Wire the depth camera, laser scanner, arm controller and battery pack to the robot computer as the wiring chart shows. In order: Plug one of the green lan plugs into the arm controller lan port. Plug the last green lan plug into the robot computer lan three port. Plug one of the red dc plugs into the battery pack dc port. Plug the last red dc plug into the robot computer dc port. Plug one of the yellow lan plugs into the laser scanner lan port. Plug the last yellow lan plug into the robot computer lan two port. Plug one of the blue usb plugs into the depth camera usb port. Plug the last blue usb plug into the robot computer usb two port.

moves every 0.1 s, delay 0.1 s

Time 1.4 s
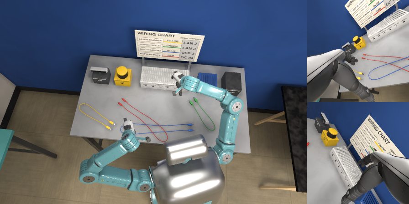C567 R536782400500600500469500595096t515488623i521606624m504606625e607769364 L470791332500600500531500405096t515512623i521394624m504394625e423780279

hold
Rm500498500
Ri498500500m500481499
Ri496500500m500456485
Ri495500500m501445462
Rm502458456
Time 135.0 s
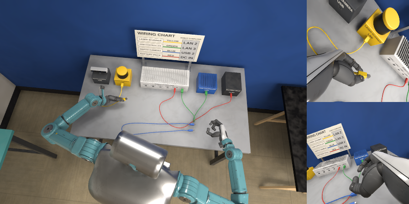C567 R583812347426550544549496587008t518530606i518564608m507543574e604793232 L450832400595530505530415457000t512464624i520442626m506455563e365794331

L517504524485472487500
L516505522486473486500
L514506519488474485500
L512505515491476486500
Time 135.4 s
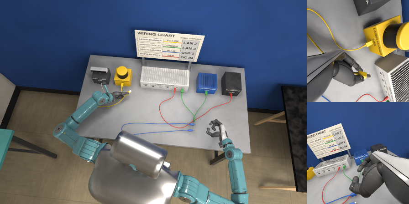C567 R583812347426550544549496587008t518530606i518564608m507543574e604793232 L457834412591518537524404488000t512464624i520442626m506455563e375806334

L510504511493479487500e527530490
L507504508495485491500t504482494i499518492e527528489
L505505506497490494500t504488496i498513495e521520492
Lt504490497i499511496e511510496
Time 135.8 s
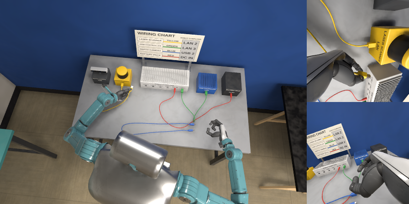C567 R583812347426550544549496587008t518530606i518564608m507543574e604793232 L461835418579508561507400503000t512464624i519442626m506455563e386818331

hold
hold
L500500500500500500500
hold
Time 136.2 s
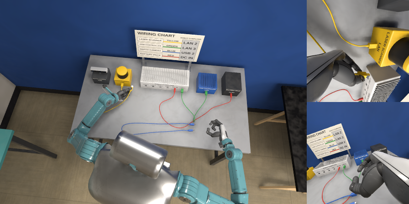C567 R583812347426550544549496587008t518530606i518564608m507543574e604793232 L462836419577507564505400505002t514465625i516442626m506455563e389820330

B500497501
B501489505
L501499500 B503478512
B505466518
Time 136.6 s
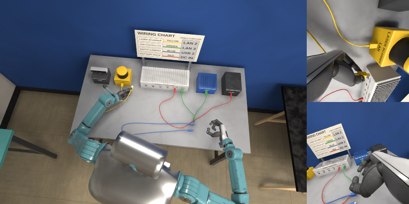C567 R583811347426551544549496587008t518530606i518564608m507543574e606793232 L462836419576507564504400505002t514465625i516442626m506455563e390820329

B506456522
B507448526
B508442530
B509438532
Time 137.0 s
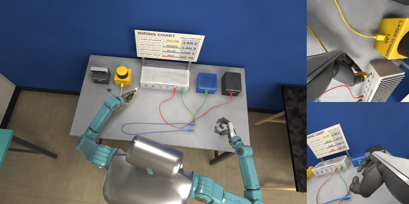C567 R596812349423550539543496590008t518530606i518564608m507543574e625793236 L470836413572507569504400505002t514465625i516442626m506455563e404820320

B509437533
B509437533
B509439532
B508443530
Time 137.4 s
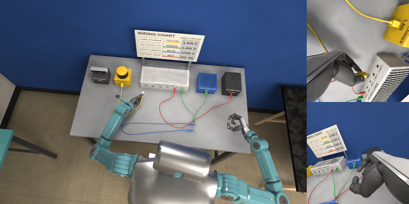C567 R615812355419550531534496594008t518530606i518564608m507543574e655793245 L483836406565507576504400506002t514465625i516442626m506455563e426820306

B507449526
B506457522
B504467517
B503478511
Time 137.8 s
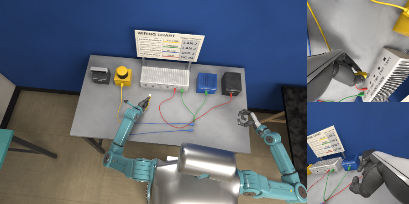C567 R630812361417550524526496596008t518530606i518564608m507543574e678793255 L495836401558507581504400506002t514465625i516442626m506455563e446820297

B501490505
hold
hold
hold
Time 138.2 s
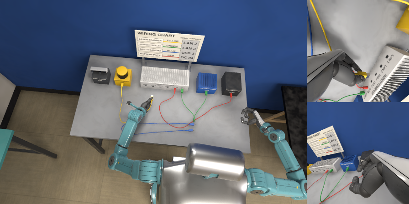C567 R634812363417550523524496597008t518530606i518564608m507543574e684793258 L497836400557507582503400506002t514465625i516442626m506455563e451820295

hold
hold
hold
L500500507e508505505
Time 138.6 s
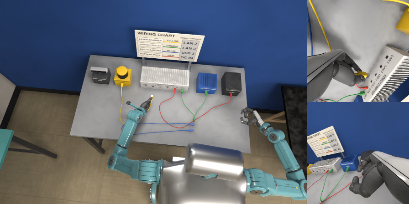C567 R633812363417550523524496597008t518530606i518564608m507543574e684793258 L497836400557507582503400506002t514465625i516442626m506455563e451820295

L502502514e518509510
L503512520e527514513
L503522523e527512515
L503525524t502488497i502513496e521506517
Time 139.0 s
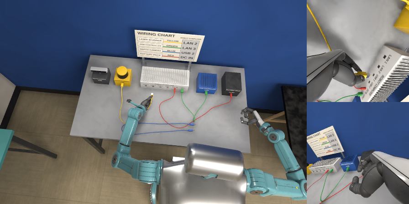C567 R633812363417550523524496597008t518530606i518564608m507543574e684793258 L498837405557507582503400506002t514465625i516442626m506455563e457824299

L503521524500500500500t502486496i502515495
L502514521t503484495i503516494
L502508517t503482494i503518493
L501503512t503480493i503520492
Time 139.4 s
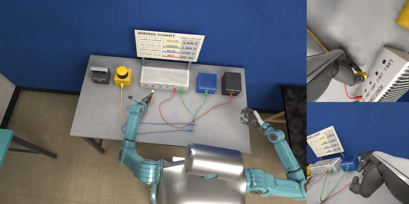C567 R633812363417550523524496597008t518530606i518564608m507543574e684793258 L499846415557506582503400506002t514465625i516442626m506455563e464825306

L501501508t503486496i501514495
L500500504t502488497i501511497
hold
hold
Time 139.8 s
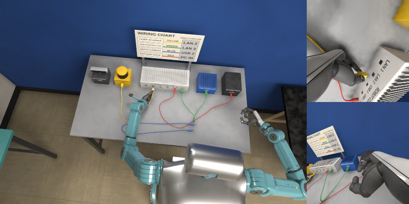C567 R633812363417550523524496597008t518530606i518564608m507543574e684793258 L499847419557507582503400506002t514466625i516442626m506455563e466824309

hold
hold
hold
L499500502497500498500
L499500504494500495500
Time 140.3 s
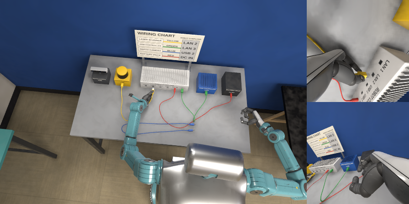C567 R633812363417550523524496597008t518530606i518564608m507543574e684793258 L499847419557507582503400506002t514465625i516441627m506455563e466824309

L499499506493500494500
L500499506493499495500
L500499505495499497500
L501500505498500499500
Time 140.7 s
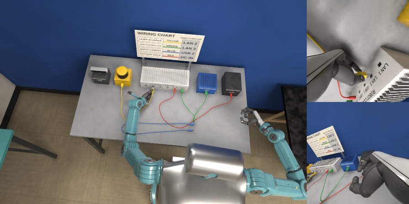C567 R633812363417550523524496597008t518530606i518564608m507543574e684793258 L499847421557510582495401516002t514465625i516441627m506455563e467822314

L501500504
L500500504
L500500503498501498500
L500499503496501497500
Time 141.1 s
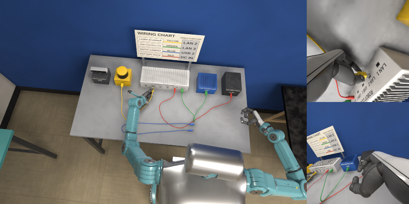C567 R633812363417550523524496597008t518530606i518564608m507543574e684793258 L499847423557511581495402517002t514465625i516441627m506455563e468821316

L501498503497497500500
L503498502499494503500
L503500501504495506500
L502503502508498506500t503486496i503515495
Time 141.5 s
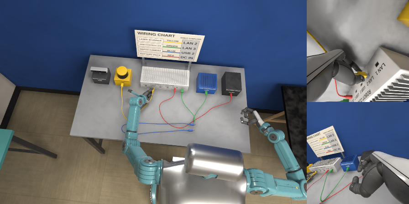C567 R633812363417550523524496597008t518530606i518564608m507543574e684793258 L500847424554514583495402520002t513465625i516441627m506455563e469820317

L499504503508503501500t503484495i503517494
L497503504505507495500t503486496i502515495
L496501505499509492500t503484495i502516494
L497498505494507492500t504483494i503518493
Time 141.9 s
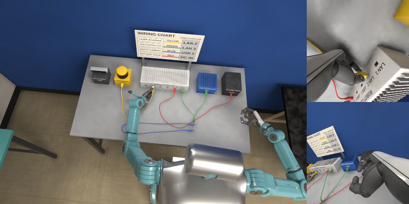C567 R633812363417550523524496597008t518530606i518564608m507543574e684793258 L499848424558506581495401511001t513465625i516442627m506455563e468822315

L499496505492502499500t504481493i503520492
L502495504492498505500t505479493i504522492
L503497503498496505500t505478492i504522491
L502500502504496502500
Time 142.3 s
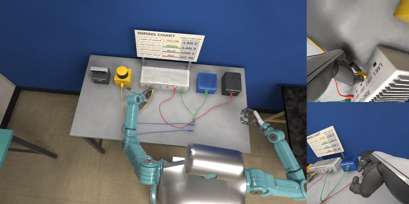C567 R633812363417550523524496597008t518530606i518564608m507543574e684793258 L499847425560514579495403522001t512464625i516441627m506455563e468818320

L501501502505497500500
hold
hold
L501500503502497500500t504476490i501526488
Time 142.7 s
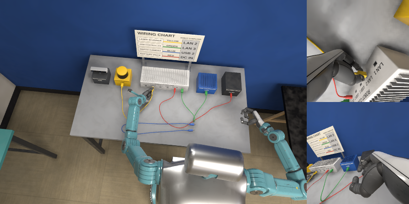C567 R633812363417550523524496597008t518530606i518564608m507543574e684793258 L499847425557511581494402517000t514464625i520442627m506455563e468820318

L503501503504495499500t505466484i502535481e501505494
L502502505505499495500t506465483i504537480
L499501506504505493500t507464483i507537480
L498498508500508499500
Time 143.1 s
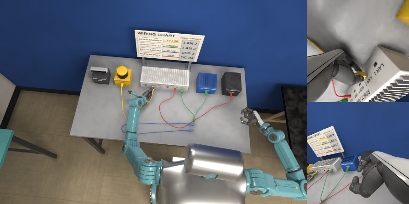C567 R633812363417550523524496597008t518530606i518564608m507543574e684793258 L499847425556504583490401512000t511464624i516442626m506455563e468821316

L498495508496507506500
L500493508493502510500
L503492508493497509500
L505494508496492503500
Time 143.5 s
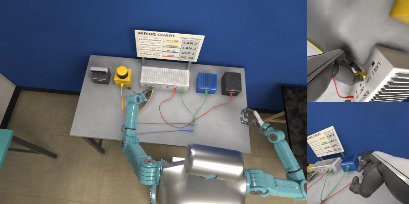C567 R633812363417550523524496597008t518530606i518564608m507543574e684793258 L499847426561515578498402520000t511463624i516442627m506455563e467817321

L506497508501490496500
L506500509506493491500
L505501510509497490500
L502500511509503497500
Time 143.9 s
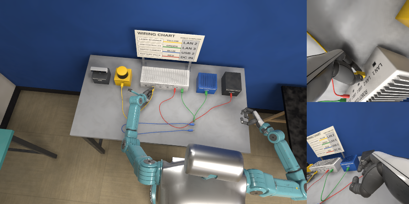C567 R633811363417550523524496597008t518530606i518564608m507543574e684793258 L499847426553510584490402518000t510462624i516441627m506455563e468819319

L501498512507507504500
L501496510501505505500
L503495508496500502500
L503496505
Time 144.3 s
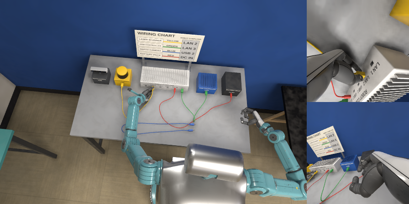C567 R633811363417550523524496597008t518530606i518564608m507543574e684793258 L499847427558509581494401515000t510462624i516441627m506455563e468819320

L502498502
L502499501
hold
hold
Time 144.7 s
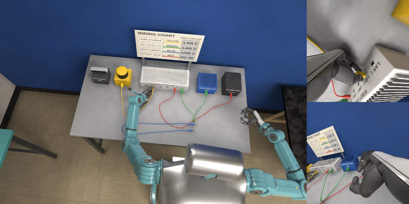C567 R633812363417550523524496597008t518530606i518564608m507543574e684793258 L499847427557510581494402517000t511462624i516441627m506455563e468818320

L501499500
L501499499
hold
L501499499
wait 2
